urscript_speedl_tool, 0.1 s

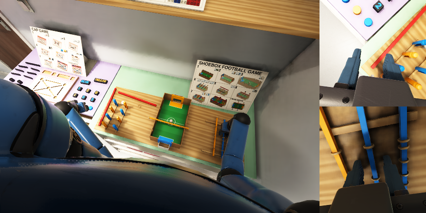R 408 884 283, 0 100 0, 96 0 -27, 36. L -433 714 371, -17 87 47, 94 0 35, 40. Base. Camera 909, 0 88 48, 100 0 0

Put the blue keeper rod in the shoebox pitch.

speedl(in_tool([-0.004, 0.002, 0.003, 0.00, 0.00, 0.00]), a=5) # right
rq_move(255) # right
speedl(in_tool([0.000, 0.000, 0.000, 0.00, 0.00, 0.00]), a=5) # left
rq_move(146) # left
set_base([0.000, 0.000, 0.00])
